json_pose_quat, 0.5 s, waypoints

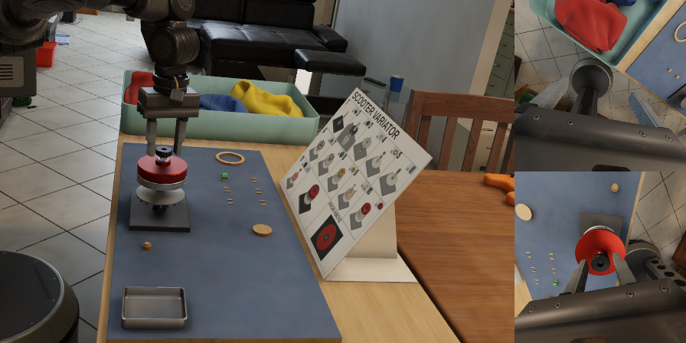R 287 -563 161, -2 0 -100, -100 6 2, 45. L 386 -28 324, 0 0 -100, 0 -100 0, 110. Base. Camera -190 -1580 623, 52 75 -40, 85 -52 13
{"right": {"position": [0.287, -0.563, 0.161], "rotation": [0.005, 0.685, -0.728, -0.006], "gripper": 0.045}, "left": {"position": [0.386, -0.028, 0.324], "rotation": [0.001, -1.000, 0.000, 0.001], "gripper": 0.110}, "base": [0.000, 0.000, 0.000]}

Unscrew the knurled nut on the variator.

{"right": {"position": [0.287, -0.564, 0.161], "gripper": 0.035}, "left": {"position": [0.386, -0.028, 0.325]}}
